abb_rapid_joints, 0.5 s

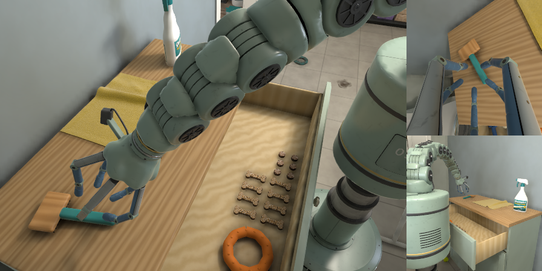R joints 37 23 6 12 -28 9 -135, 529 -609 998, 27 -57 -78, -17 77 -62, 58, tips 0 -35 191, 34 -11 191, 21 29 191, -21 28 192, -34 -11 192. Torso joints 227. Camera 703 -298 1484, -62 -27 -74, -38 93 -3
MoveAbsJ [37.3,23.2,6.3,11.6,-28.1,9.3,-135.5], vmax, fine, tool0;
g_MoveTo 57.7;
Set_thumb [0.0,-34.9,191.2];
Set_index [33.6,-10.9,191.5];
Set_middle [20.7,28.5,191.5];
Set_ring [-20.6,28.3,191.5];
Set_little [-33.6,-10.9,191.5];
Set_torso [227.1];

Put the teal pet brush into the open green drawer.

MoveAbsJ [41.6,27.9,3.8,6.7,-17.4,11.2,-144.2], vmax, fine, tool0;
g_MoveTo 57.9;
Set_thumb [0.0,-34.9,191.4];
Set_index [33.8,-11.4,191.6];
Set_middle [20.8,28.8,191.6];
Set_ring [-20.7,28.6,191.6];
Set_little [-33.7,-11.4,191.6];
